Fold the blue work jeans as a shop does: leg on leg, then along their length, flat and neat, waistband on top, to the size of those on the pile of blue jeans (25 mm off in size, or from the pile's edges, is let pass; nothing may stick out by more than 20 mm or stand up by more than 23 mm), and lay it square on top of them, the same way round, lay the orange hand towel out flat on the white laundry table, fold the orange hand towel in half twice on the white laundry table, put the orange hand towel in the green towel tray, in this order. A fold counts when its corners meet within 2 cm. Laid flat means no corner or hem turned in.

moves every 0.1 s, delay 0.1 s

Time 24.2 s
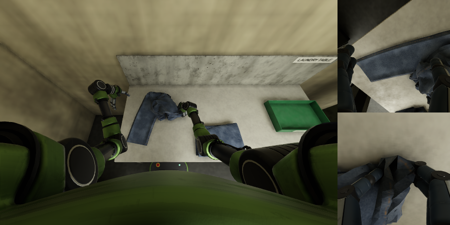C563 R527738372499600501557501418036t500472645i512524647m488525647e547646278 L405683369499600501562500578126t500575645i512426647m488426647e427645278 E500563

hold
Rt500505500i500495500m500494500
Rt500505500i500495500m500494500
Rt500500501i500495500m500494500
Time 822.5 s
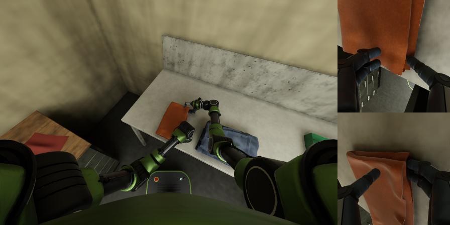C557 R539703392452584525577554466046t500468646i512531647m488531647e561640290 L510703325458587526580549465044t500531645i512470647m488470646e457651260 E500557

Ri500503500 L504491498
L507488497
L509486496t500499500
L510486496
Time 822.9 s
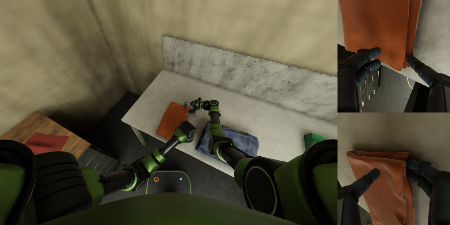C557 R539703392452584525577554466047t500468646i512531647m488531646e561641290 L512701324458587526580549465045t500532645i512470647m488470646e457651260 E500557

L511487495500501498500
L511488494
L512489493500500497500
L511489493501500497500
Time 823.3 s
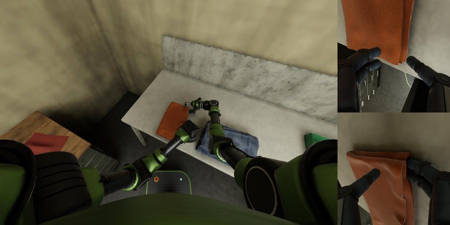C557 R539703392452584525577554466047t500468646i512531646m488531646e561640290 L516697323459587527580548465044t500531645i512470647m488470646e459650261 E500557

L511489493501500497500
Rm500503501 L510489493
L509490494500500498500
L507492496
